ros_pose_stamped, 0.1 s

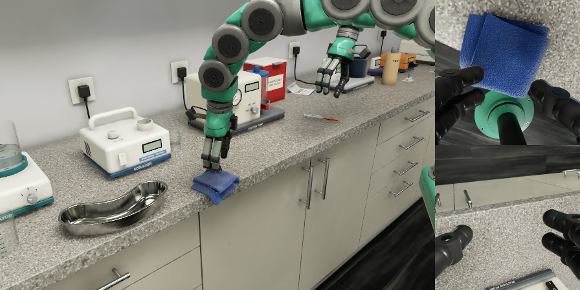R 447 -199 192, 18 29 -94, 48 81 34, 62, tips 0 -40 146, 12 39 147, -12 39 147. L 687 116 82, 9 -17 -98, -9 -98 16, 40, tips 0 29 145, 12 -28 147, -12 -28 146. Camera 426 856 473, 31 -86 -41, -94 -33 -2
right_pose: {position: {x: 0.4473, y: -0.1994, z: 0.1918}, orientation: {x: 0.261, y: 0.949, z: 0.168, w: 0.047}}
right_gripper: {position: 0.0624}
right_thumb: {thumb_x: 0.0000, thumb_y: -0.0402, thumb_z: 0.1456}
right_index: {index_x: 0.0115, index_y: 0.0393, index_z: 0.1469}
right_middle: {middle_x: -0.0115, middle_y: 0.0392, middle_z: 0.1467}
left_pose: {position: {x: 0.6870, y: 0.1164, z: 0.0822}, orientation: {x: 0.994, y: -0.041, z: 0.047, w: 0.084}}
left_gripper: {position: 0.0405}
left_thumb: {thumb_x: 0.0000, thumb_y: 0.0293, thumb_z: 0.1455}
left_index: {index_x: 0.0115, index_y: -0.0284, index_z: 0.1466}
left_middle: {middle_x: -0.0115, middle_y: -0.0282, middle_z: 0.1464}

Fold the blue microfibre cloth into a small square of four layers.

right_pose: {position: {x: 0.4473, y: -0.1995, z: 0.1918}, orientation: {x: 0.261, y: 0.949, z: 0.168, w: 0.047}}
right_gripper: {position: 0.0621}
right_thumb: {thumb_x: 0.0000, thumb_y: -0.0400, thumb_z: 0.1455}
right_index: {index_x: 0.0115, index_y: 0.0397, index_z: 0.1464}
right_middle: {middle_x: -0.0115, middle_y: 0.0396, middle_z: 0.1466}
left_pose: {position: {x: 0.6912, y: 0.1109, z: 0.0841}, orientation: {x: 0.993, y: -0.107, z: 0.024, w: 0.048}}
left_gripper: {position: 0.0403}
left_thumb: {thumb_x: 0.0000, thumb_y: 0.0299, thumb_z: 0.1456}
left_index: {index_x: 0.0115, index_y: -0.0283, index_z: 0.1466}
left_middle: {middle_x: -0.0115, middle_y: -0.0284, middle_z: 0.1464}
